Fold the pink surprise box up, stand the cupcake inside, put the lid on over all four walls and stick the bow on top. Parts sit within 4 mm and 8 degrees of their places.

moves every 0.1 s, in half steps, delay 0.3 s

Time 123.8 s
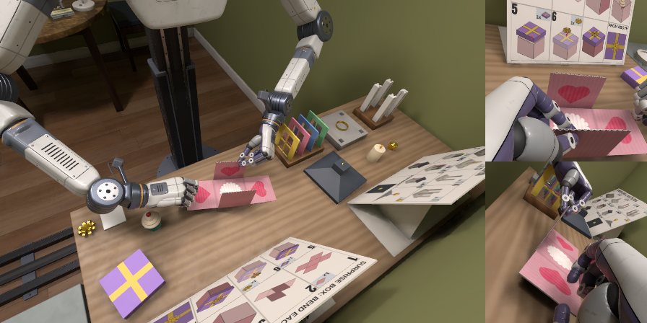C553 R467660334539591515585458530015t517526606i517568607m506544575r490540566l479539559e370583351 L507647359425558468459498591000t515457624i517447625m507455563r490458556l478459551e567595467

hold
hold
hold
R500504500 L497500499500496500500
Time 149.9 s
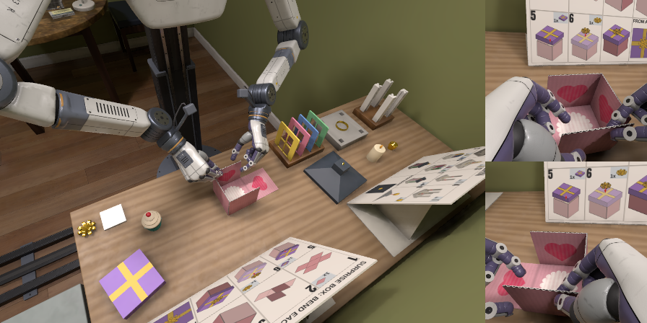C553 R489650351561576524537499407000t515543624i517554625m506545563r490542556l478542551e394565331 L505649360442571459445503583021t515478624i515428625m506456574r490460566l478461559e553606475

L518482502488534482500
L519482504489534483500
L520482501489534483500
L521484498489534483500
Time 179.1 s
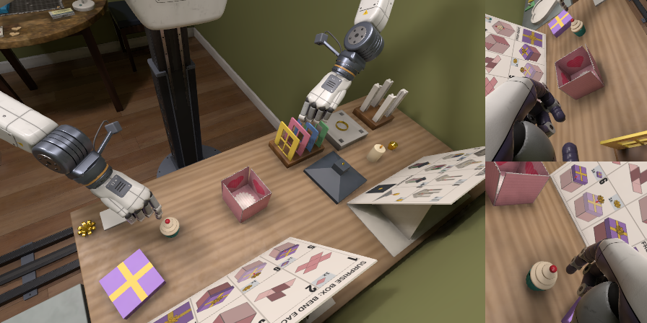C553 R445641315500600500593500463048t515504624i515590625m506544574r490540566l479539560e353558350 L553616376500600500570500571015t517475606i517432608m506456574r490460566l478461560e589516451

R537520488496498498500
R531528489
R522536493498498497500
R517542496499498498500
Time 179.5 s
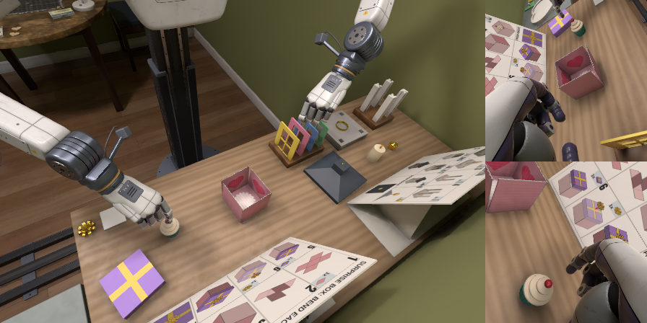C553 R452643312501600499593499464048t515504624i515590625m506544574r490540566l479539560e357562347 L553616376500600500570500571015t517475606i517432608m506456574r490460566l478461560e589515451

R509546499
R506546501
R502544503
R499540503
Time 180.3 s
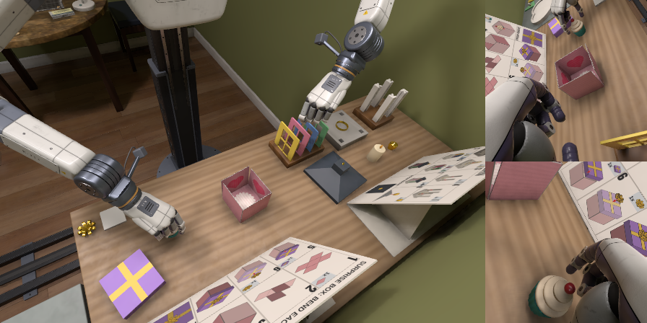C553 R457659311502600497594497465048t515504624i515590625m506544574r490540566l479539560e365572346 L553616376500600500570500571015t517475606i517432608m506456574r490460566l478461560e589515451

R500502500
hold
hold
Rt500505500i500495500
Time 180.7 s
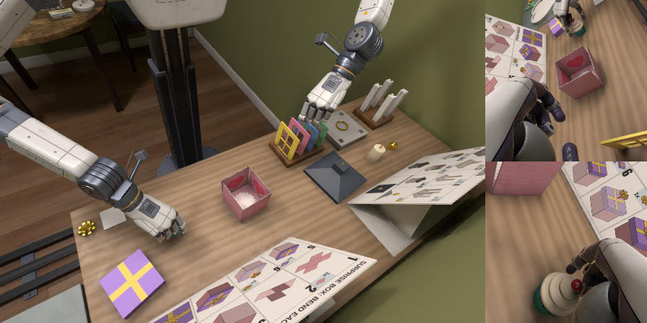C553 R457661312502600497594497465048t515504624i515590625m506544574r490540566l479539560e366573346 L553616376500600500570500571015t517475606i517432608m506456574r490460566l478461560e589516451

hold
Ri500495500
Rt500504500i500495500
Rt500504500i500495500
Rt500504500i500495500
Rt500504500i500495500
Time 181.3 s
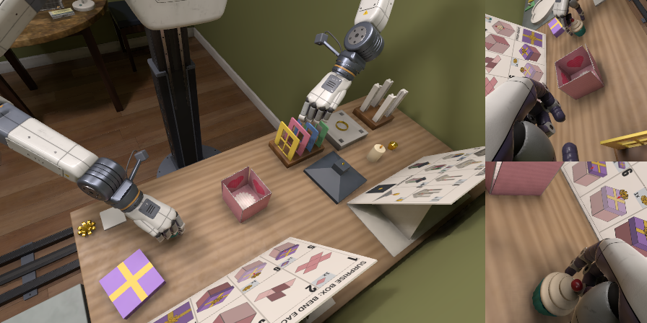C553 R457661311502600497594497465041t515508624i515584625m506544574r490540566l479539560e366573346 L553616376500600500570500571015t517475606i517432608m506456574r490460566l478461560e589516451

Rt500503500i500495500
Rt500503500i500495500
Rt500504500i500499500
Rt500502500i500497500
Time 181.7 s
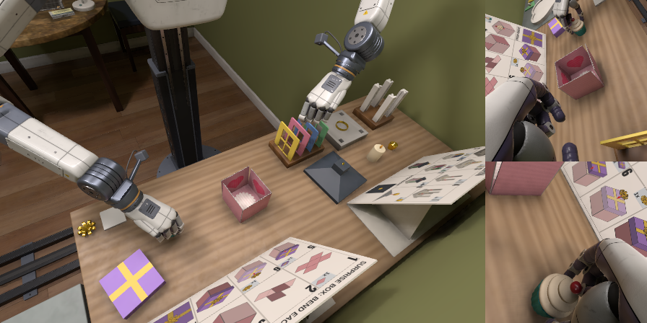C553 R457661311502600497594497465032t515513624i515578625m506544574r490540566l479539560e366573346 L553616376500600500570500571015t517475606i517432608m506456574r490460566l478461560e589516451

Rt501506499i501493499m500500498r500501498l500500498
Rt501508499i501491499m500500497r500500497l501500497
Rt501509499i501490499m500500497r500500497
Rt500509499m500500497r500500497l501501497
Rm500500497r500500497
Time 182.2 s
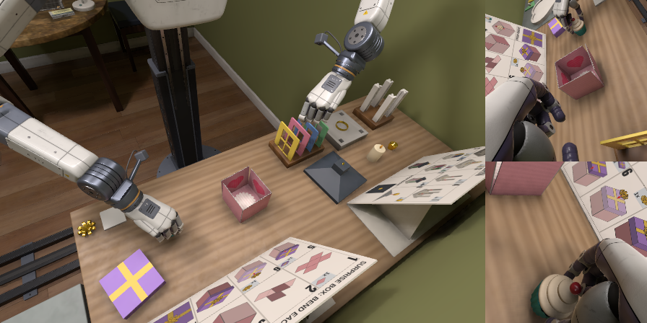C553 R457661311502600497594497465030t515515624i515576625m506544573r490540566l479539559e366573346 L553616376500600500570500571015t517475606i517432608m506456574r490460566l478461560e589516451

Rm500500497r500500497l500500498
Rm500500497r500500497l500500498
R501492502
R501482502m500500497r500501497l500501498
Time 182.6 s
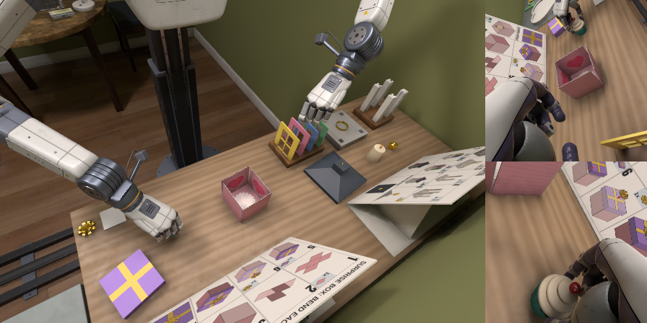C553 R457661311502600497594497465029t515515624i515575626m506544569r490540562l479540555e366573346 L553616376500600500570500571015t517475606i517432608m506456574r490460566l478461560e589516451

R504468502
R507456503
R509444503m500501498r500501499l500501499
R512436504
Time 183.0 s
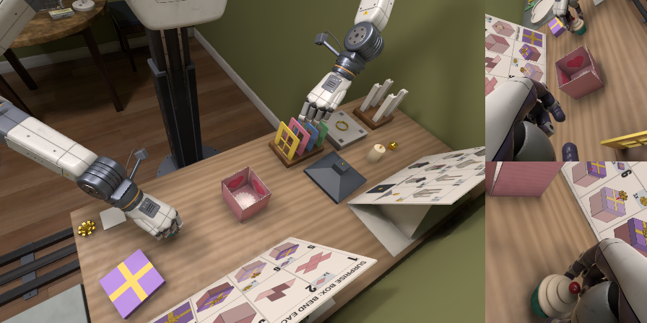C553 R457660312502600497594497465029t515515624i515575626m507544566r490540558l479540553e366573346 L553616376500600500570500571015t517475606i517432608m506456574r490460566l478461560e589516451

R517434508
R521438510r500501499
R526444514
R534444516
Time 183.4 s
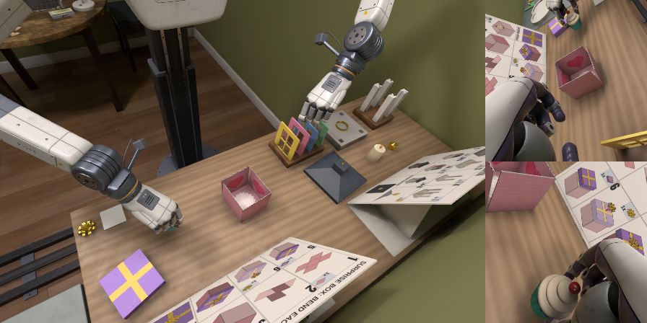C553 R459650312502600497594497465029t515515624i515575626m507545563r490542557l478541551e363569346 L553616376500600500570500571015t517475606i517432608m506456574r490460566l478461560e589516451

R539452520
R548458521
R554462520
R556470520
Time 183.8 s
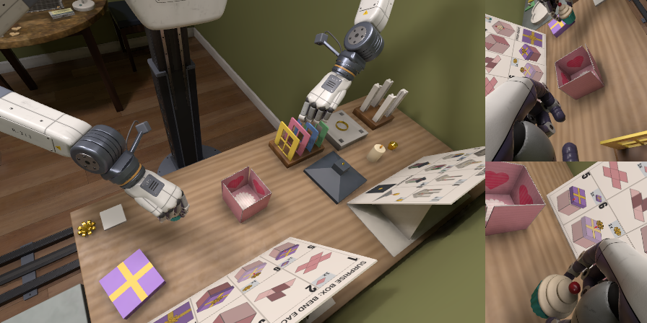C553 R464638315502600497594497465030t515515624i515575626m507545563r490542556l478541551e363567344 L553616376500600500570500571015t517475606i517432608m506456574r490460566l478461560e589516451

R559480524
R562488529
R563492530
R560492530
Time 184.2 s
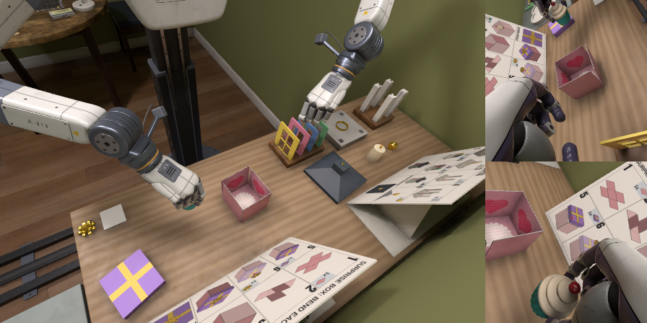C553 R473631319502600497594497465030t515515624i515575626m507545563r490542556l478541551e369569342 L553616376500600500570500571015t517475606i517432608m506456574r490460566l478461560e588515451

R559496528
R558500526
R560506525e556520494
R561506524
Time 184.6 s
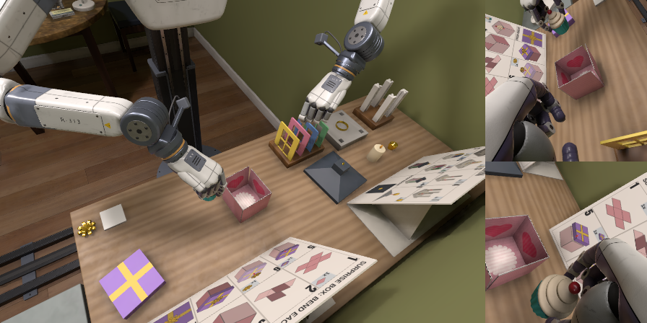C553 R486629324502600497594497465030t515515624i515575626m507545563r490542556l478541551e379574339 L553616376500600500570500571015t517475606i517432608m506456574r490460566l478461560e589515451

R565508527
R562512529 L500500500
R554516527
R540520521
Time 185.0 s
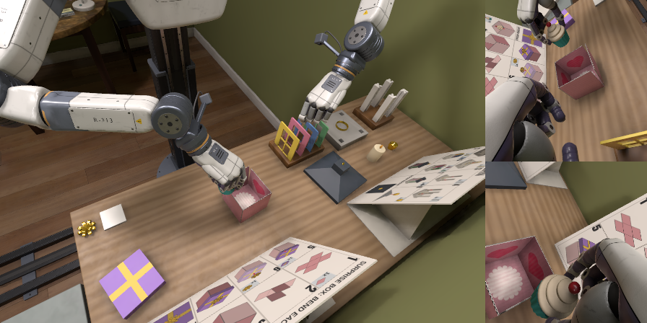C553 R497629329502600497594497465030t515515624i515575626m507545563r490542556l478541551e390579338 L553616376500600500570500571015t517475606i517432608m506456574r490460566l478461560e589515451

R529522515
R517520508
R511514505499500498500
hold
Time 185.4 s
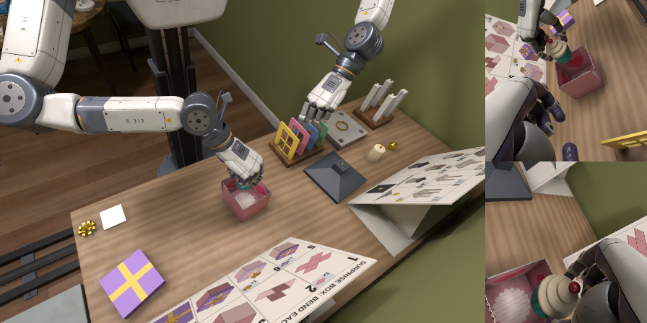C553 R508632334502600497594497465029t515515624i515575626m507545563r490542556l478541551e401583339 L553616376500600500570500571015t517475606i517432608m506456574r490460566l478461560e589515451

hold
hold
R498504501
R498510501
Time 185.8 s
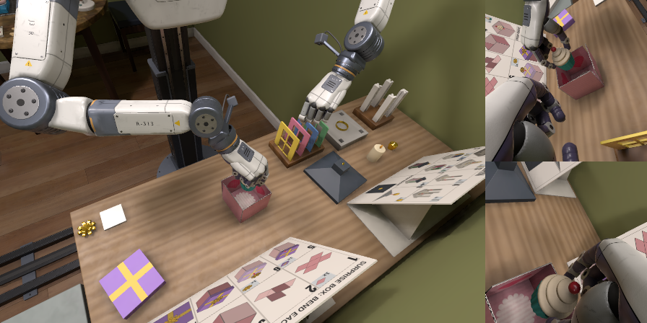C553 R511635336503600497594496465029t515515624i515575626m507545563r490542556l478541551e404585340 L553616376500600500570500571015t517475606i517432608m506456574r490460566l478461560e589515451

R500520500
R501528497
R501538497498500501500
R501546497
R500552500e504512509
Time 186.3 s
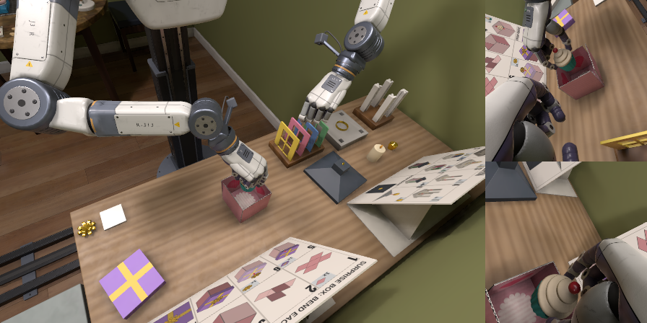C553 R511637336503600497594496465029t515515624i515575626m507545563r490542556l478541551e403586341 L553616376500600500570500571015t517475606i517432608m506456574r490460566l478461560e589515451

R499554498
R498550501497500499500
R498546504
R501540504
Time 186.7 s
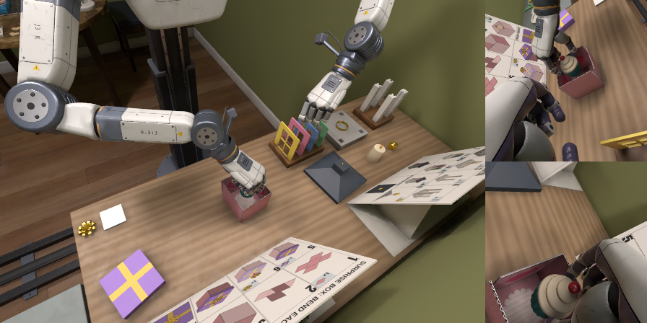C553 R511646335502600496594497465029t515515624i515575626m507545563r490542556l478541551e404589343 L553616376500600500570500571015t517475606i517432608m506456574r490460566l478461560e589515451

R501534502498500501500
R501526502
R500518500
hold
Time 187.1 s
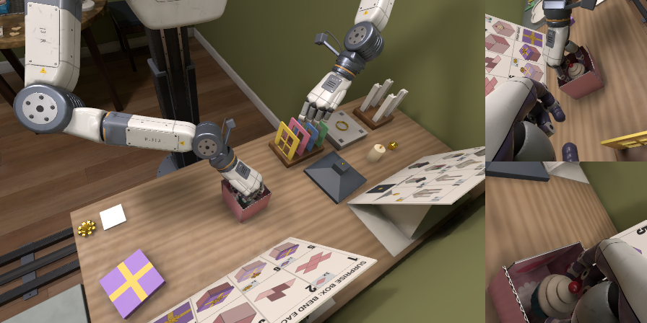C553 R511655336502600495594496466029t515515624i515575626m507545563r490542556l478541551e405592345 L553616376500600500570500571015t517475606i517432608m506456574r490460566l478461560e589515451

Rt502509499
hold
hold
R500500500
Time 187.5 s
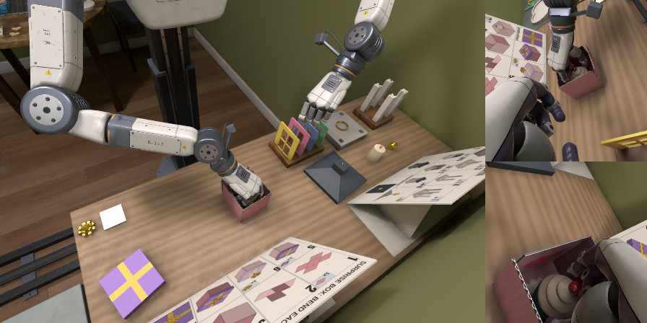C553 R511659336502600495594497466029t515515624i515575626m507545563r490542556l478541551e406593347 L553616376500600500570500571015t517475606i517432608m506456574r490460566l478461560e589515451

R500502500
R499504503
R499506503t500509499
R499506503
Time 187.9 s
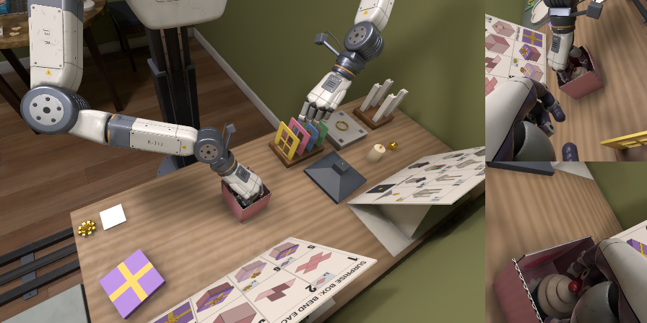C553 R511659336502600495594496466029t516515624i515575626m507545563r490542556l478541551e406593347 L553616376500600500570500571015t517475606i517432608m506456574r490460566l478461560e589515451

R498506501
hold
hold
hold
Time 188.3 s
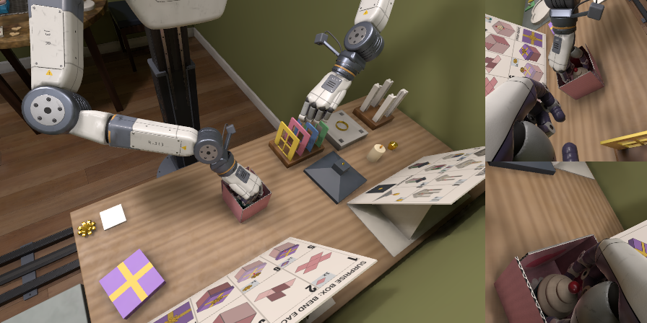C553 R511660336502600495594496466029t516515624i515575626m507545563r490542556l478541551e406594347 L553616376500600500570500571015t517475606i517432608m506456574r490460566l478461560e589515451

Rt500504500i501495500
Rt499500500i500499500
Rt500498500i500502500
Rt500496500i500504500
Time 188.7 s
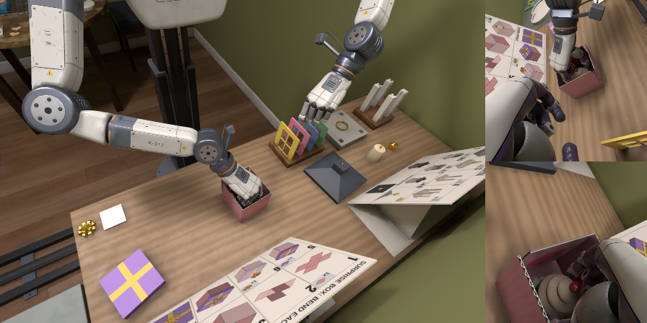C553 R510660336502600495594496466029t516515624i515575626m507545563r490542556l478541551e406594347 L553616376500600500570500571015t517475606i517432608m506456574r490460566l478461560e589515451

Rt500494500i500509500m500499503r500499502l500499501
Rt500496500i500507500m500499507r500497503l500499504
Rt500499500i500503500m500498507r500499506l500499503
Rm500500506r500499504l501499505
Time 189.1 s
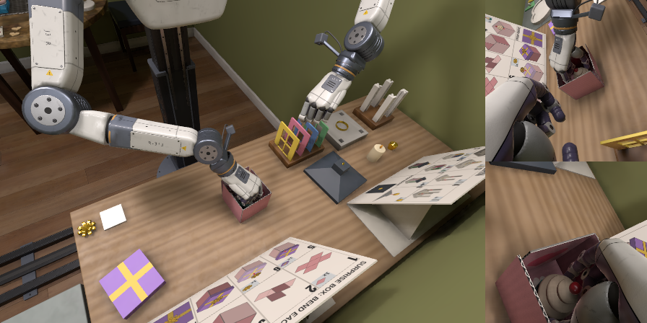C553 R510661336502600495594496466033t516513624i515577626m507545563r490542556l478541551e406594347 L553616376500600500570500571015t517475606i517432608m506456574r490460566l478461560e589515451

Rm500500505
Rt499501500r500500502l500499504
Rr500500502l500500502
Rr500500502
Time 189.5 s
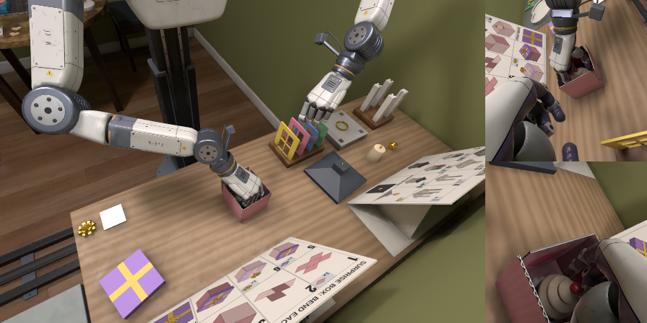C553 R510660336502600495594496466039t516509624i515584626m507543571r490540562l478540555e406594347 L553616376500600500570500571015t517475606i517432608m506456574r490460566l478461560e589515451

Rr500500502
Rt500505500i500497499r500500502l500500501
hold
Ri500496500
Rt500504500i500495500
Ri500495500
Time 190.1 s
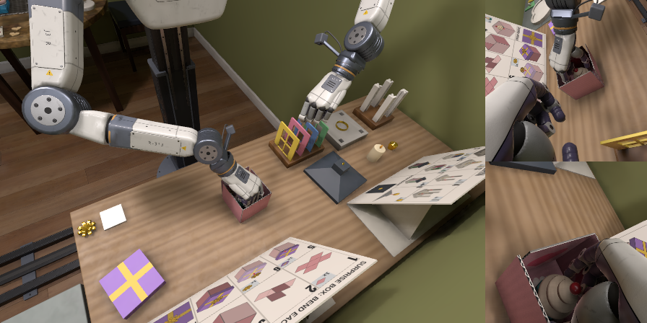C553 R510660336502600495594496466036t515511624i515582626m506543574r490540565l479539559e406594347 L553616376500600500570500571015t517475606i517432608m506456574r490460566l478461560e589515451

Rt500499500i500499500
Rt500503500i500496500l500500499
Rt501508499i501492499m500500497r500500497l500500497
Rt501509499l501500497
Rt501510499i501491499m500500497r500500497
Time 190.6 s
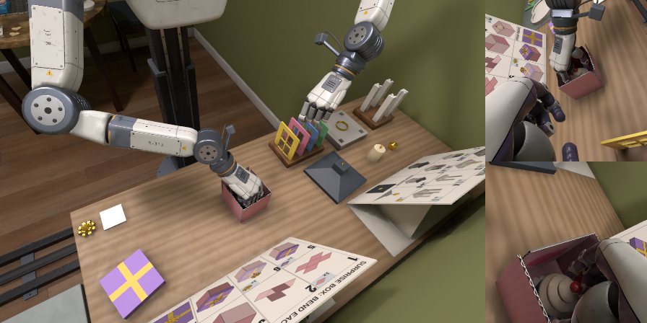C553 R510660336502600495594496466031t515515625i515578625m506543574r490540566l478539560e406594347 L553616376500600500570500571015t517475606i517432608m506456574r490460566l478461560e589515451

Rm500500497r500500497l501501498
Rm500500497l500500498
Rm500500497r500500497l500500498
Rm500500497r500500497l500500498
hold
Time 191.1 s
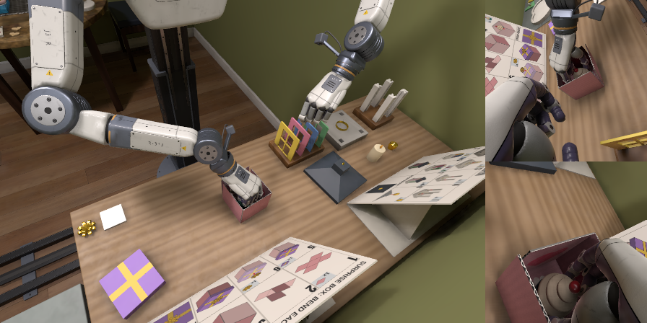C553 R510661336502600495594496466028t515517624i515576625m507543570r491540562l479540556e406594347 L553616376500600500570500571015t517475606i517432608m506456574r490460566l478461560e589515451

Rm500500497r499501498l500501498
R500496500
R499496498
R498496497497500499500m500501499r500501499l500501498
